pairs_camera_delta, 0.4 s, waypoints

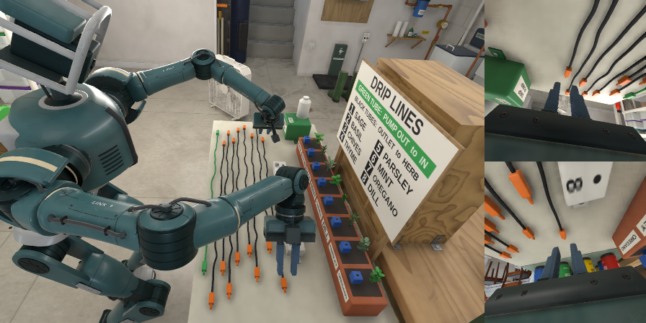R 104 250 617, -4 100 8, 100 3 5, 21. L 89 -123 1069, -6 27 96, -100 -3 -6, 20. Base. Camera 1435, 6 -77 -64

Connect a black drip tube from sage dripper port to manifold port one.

R: position x=-2 y=+30 z=+24 rotation rx=-0.3 ry=-0.2 rz=-0.3 | L: position x=-2 y=+30 z=+24 rotation rx=+0.2 ry=-0.2 rz=-0.4 | base forward=+0 left=+0 turn_left=+0.0
